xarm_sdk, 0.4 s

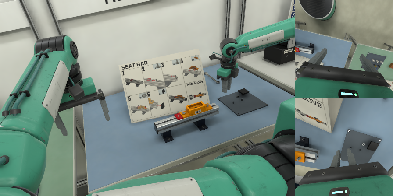R 620 -114 962, 1 0 -100, 38 -92 0, 22. L 419 533 1179, 0 0 -100, 0 100 0, 110. Base. Camera -79 482 1520, 81 -23 -54, -36 -92 -15
right.set_servo_cartesian([620.2, -114.1, 961.6, 179.7, -0.2, 22.4])
right.set_gripper_position(172)
left.set_servo_cartesian([419.1, 533.4, 1178.6, -179.9, -0.1, 180.0])
left.set_gripper_position(850)
base.move(0.0, 0.0, 0.0)

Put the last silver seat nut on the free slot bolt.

right.set_servo_cartesian([635.2, -198.0, 924.1, 179.9, -0.2, 56.3])
left.set_servo_cartesian([419.1, 533.1, 1178.6, -180.0, 0.0, 180.0])
